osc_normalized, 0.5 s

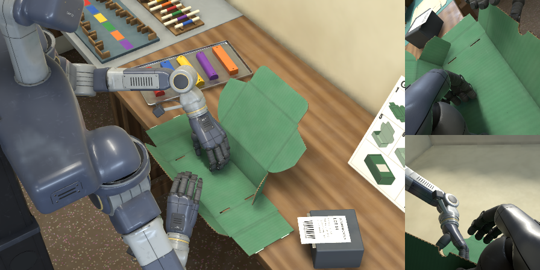R 308 -50 73, 70 69 -20, 14 14 98, 53, tips 15 10 125, 21 77 126, 4 77 125, -12 78 122, -28 79 110. L 431 39 17, 0 0 -100, -4 100 0, 57, tips 15 -10 125, 21 -80 125, 4 -83 125, -12 -85 122, -27 -87 109. Base. Camera -173 -942 1259, 37 61 -70, 84 -54 -3

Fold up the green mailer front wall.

[0.201, 0.007, 0.074, -0.073, 0.085, -0.008, 0.49, -0.006, 0.029, -0.002, 0.000, 0.000, 0.000, 0.000, 0.000, 0.000, 0.000, 0.000, 0.000, 0.000, 0.000, 0.000, 0.000, 0.000, 0.000, 0.000, 0.000, 0.000, -0.21, 0.000, 0.000, 0.000, 0.000, 0.000, 0.000, 0.000, 0.000, 0.000, 0.000, 0.000, 0.000, 0.000, 0.000, 0.000, 0.000, 0.000, 0.000]
